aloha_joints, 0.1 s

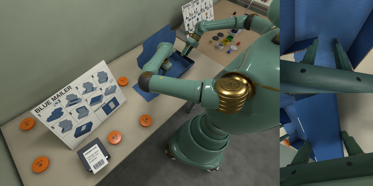R joints 67 50 -79 97 117 -67 54, 472 -153 87, -1 58 -81, 1 -81 -58, 66. L joints 78 27 -90 95 103 -100 12, 467 100 73, 0 0 -100, -100 -3 0, 36. Torso joints 338. Base. Camera 55 664 868, 41 -37 -83, -67 -74 1
[1.366, 0.466, -1.573, 1.653, 1.805, -1.746, 0.206, 0.33, 1.178, 0.869, -1.379, 1.689, 2.046, -1.163, 0.935, 0.60, 0.338, 0.000, 0.000, 0.000]

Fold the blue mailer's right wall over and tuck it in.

[1.363, 0.466, -1.573, 1.652, 1.801, -1.743, 0.203, 0.33, 1.212, 0.842, -1.419, 1.697, 1.974, -1.193, 1.026, 0.59, 0.338, 0.000, 0.000, 0.000]
